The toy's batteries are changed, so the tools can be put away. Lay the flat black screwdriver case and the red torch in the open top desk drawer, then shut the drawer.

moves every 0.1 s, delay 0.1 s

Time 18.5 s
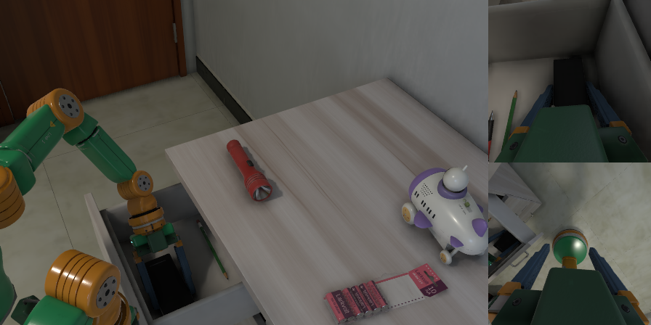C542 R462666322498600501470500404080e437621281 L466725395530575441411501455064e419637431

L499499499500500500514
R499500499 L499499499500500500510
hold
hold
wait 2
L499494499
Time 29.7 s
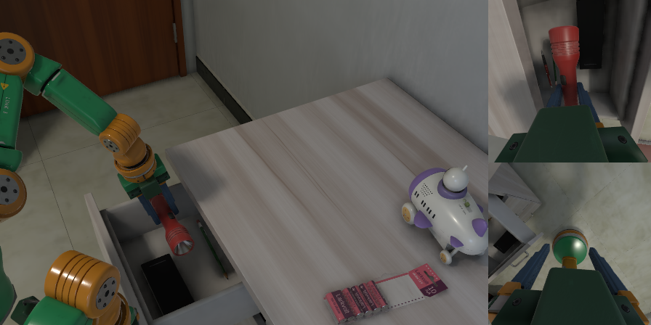C542 R462666322498600501470501404080e437621281 L462699426521597511413523457028e409608426

L503526502
L503526502
L504523503
L505519503
L505515503
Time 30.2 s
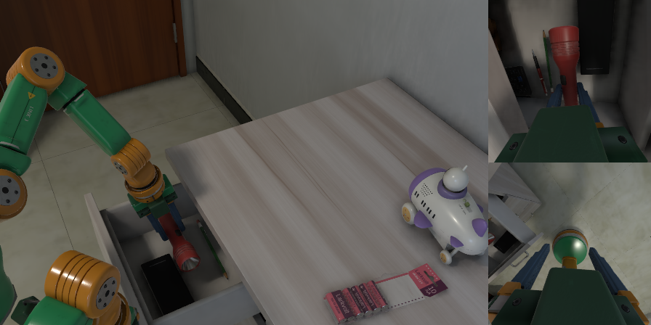C542 R462666322498600501470501404080e437621281 L465714428520597511413523457028e418618430

L503513502
L502509502
L501506501
L501502500
hold
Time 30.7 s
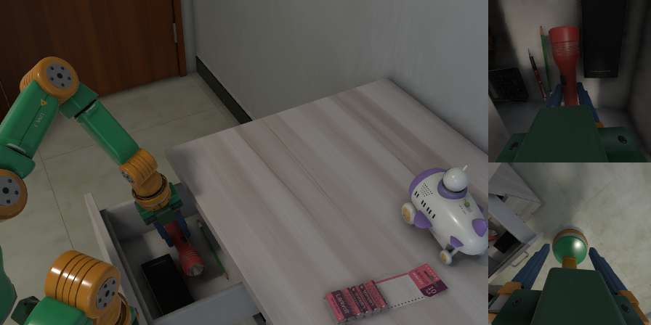C542 R462666322498600501470500404080e437621281 L466719429521597511413523457028e421621430

hold
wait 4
L500499500
hold
hold
L499499499500499499500
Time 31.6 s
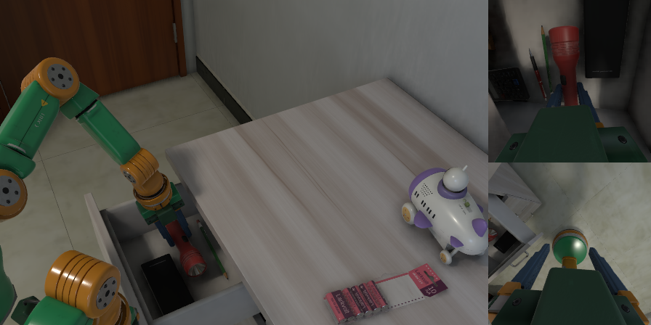C542 R462666322498600501470500404080e437621281 L467719429521597511413523457028e421621430

L499500499
L499502499
L500504499
L500505499
L499505499
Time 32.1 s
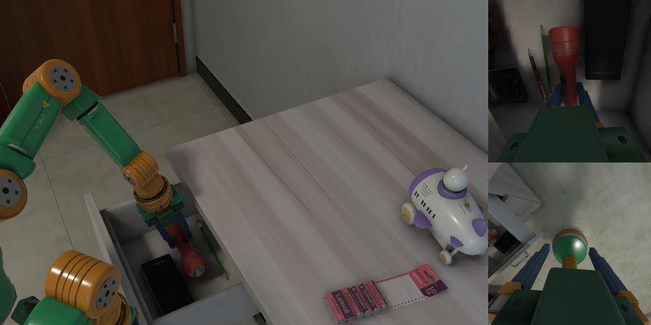C542 R462666322498600501470500404080e437621281 L467720429521597511413524456028e422623430

L499504499
L499503499
L499502499
L499502499
hold
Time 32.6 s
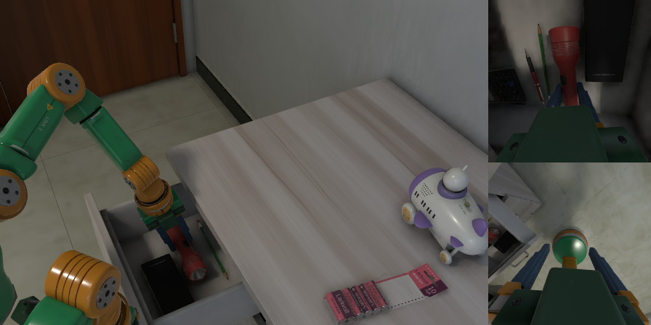C542 R462666322498600501470500404080e437621281 L467722429521597511413524456028e423624430

L499501499
L499501499
L500501499
hold
L499500500
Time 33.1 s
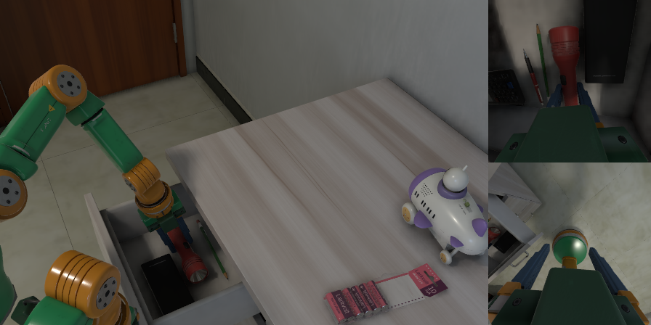C542 R462666322498600501470500404080e437621281 L467724429521597511413524456028e424625430

L499501500
hold
L499501499
hold
L499499499
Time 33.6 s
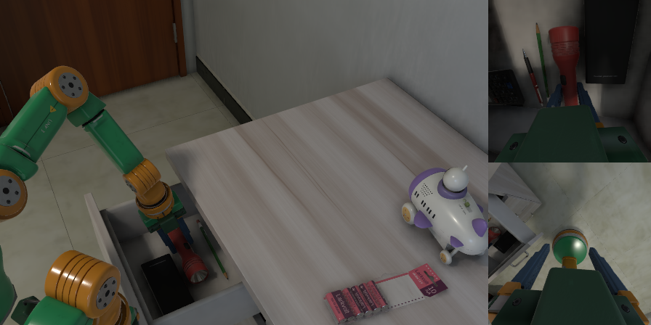C542 R462666322498600501470500404080e437621281 L467724429521597511414524456028e424625430

hold
hold
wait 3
L499499499500500500515
L498500499500500500511
hold
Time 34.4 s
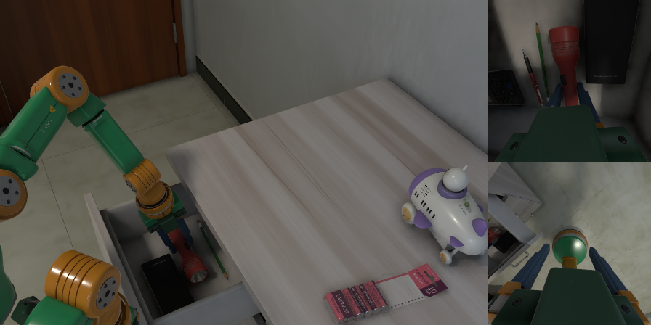C542 R462666322498600501470500404080e437621281 L467724429521597511413524456038e424625430

L499500500
hold
hold
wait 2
L499496499
L498492498
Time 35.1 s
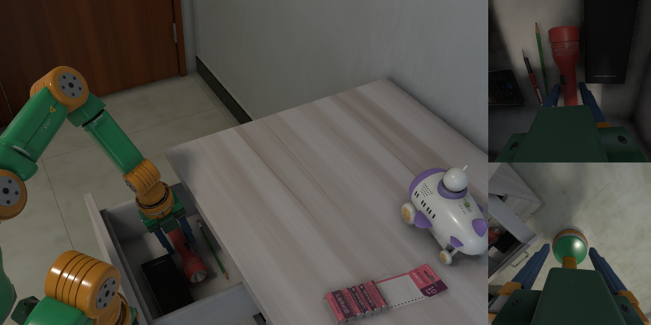C542 R462666322498600501470500404080e437621281 L467724429521597511413524456039e424625430

L497488498
L496486497
L495486498
L495486498
L494486497500501500500
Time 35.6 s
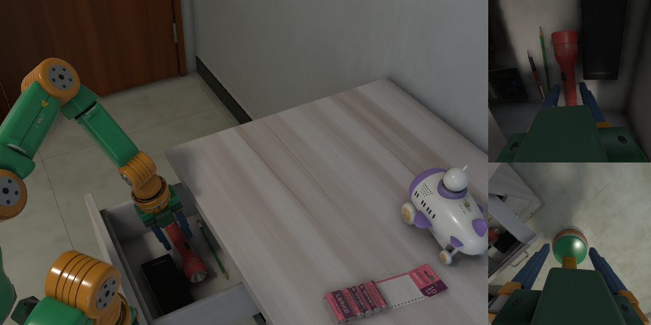C542 R462666322498600501470500404080e437621281 L466719428521597511414524456039e421621430

L493487496
L494489497
L495493498
L497497498500500501500
L498499499
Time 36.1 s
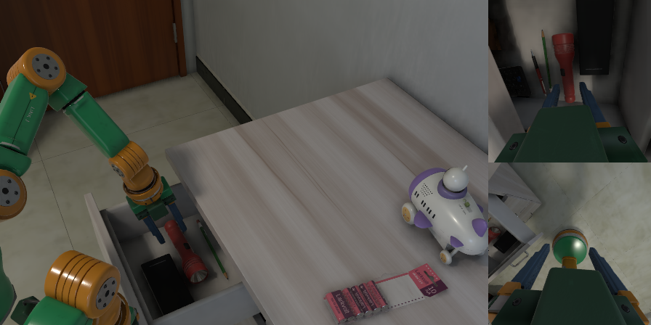C542 R462666322498600501470500404080e437621281 L463712427521597511413524457039e417616429

hold
hold
hold
R499497499e500497501 L499496499e500498500
R499491499e500492501 L499491499e500493500
R499485499e500485501 L499485499e500487501
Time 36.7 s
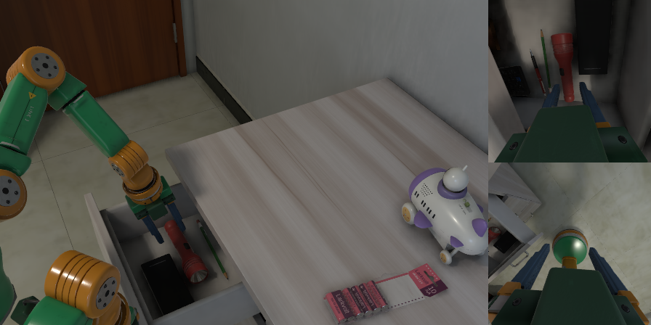C542 R462666322498600501470500404080e437621281 L463712427520597511413523457039e417615429

R499480500e500480501 L499480500e501481501
R499476500e500476502 L499475500e500476500
R498471500e500474503 L500471499e498474499
R498473499e500475502 L499473499e498476499
R499477499e500478501 L499476500e500478500
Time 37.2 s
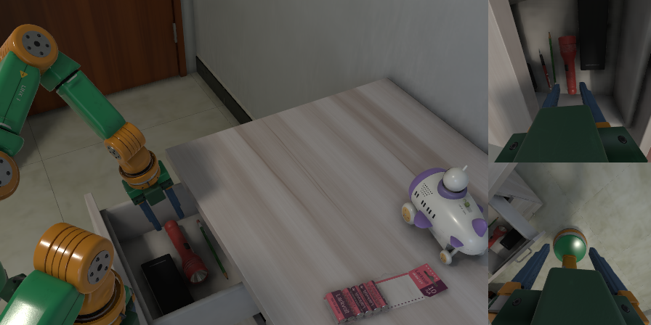C542 R462654322498600501470500404080e437610282 L463701427520597511413523457039e416605429

R499479499e500479501 L499479500e501479500
R499480500e500479501 L500480499e501480500
R499481499e500480501 L499481499e501481500
R499482499e500481501 L499481499e501482500
R499481499e500482501 L499481499e500482500
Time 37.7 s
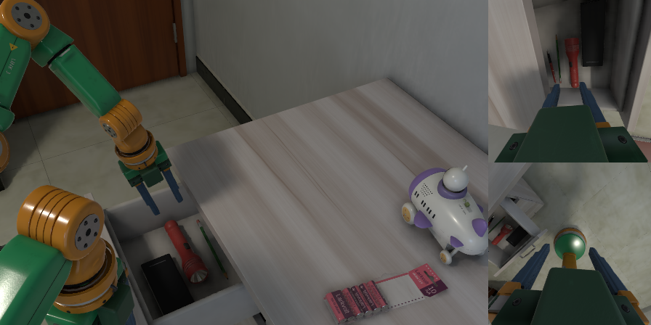C542 R462643322498600501470500404080e437599282 L463689427520597511413523457039e416594429

R499483500e501483501 L499483499e501483501
R498481500e501481501 L499480500e501481501
R498478499e500478501 L499477500e500478500
R499478499e500478501 L499478500e500479500
R499479499e500479501 L499479499e501480500
